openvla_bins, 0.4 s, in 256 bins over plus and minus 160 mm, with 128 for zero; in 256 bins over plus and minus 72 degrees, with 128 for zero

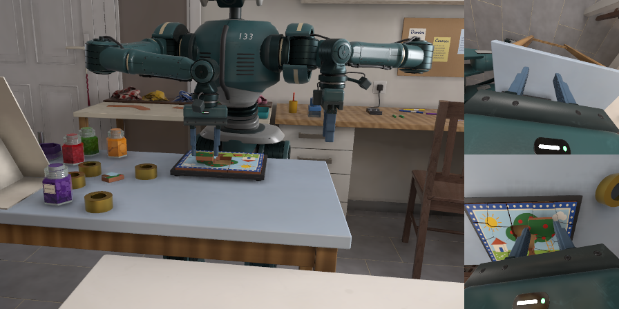R -72 -9 1090, -2 96 27, -100 0 -9, 47. L 248 -51 1063, -2 96 27, -12 26 -96, 50. Base. Camera 343, 2 -96 -27

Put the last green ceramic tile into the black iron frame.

159 129 142 129 127 128 99 128 128 128 128 128 128 116 128 128 128
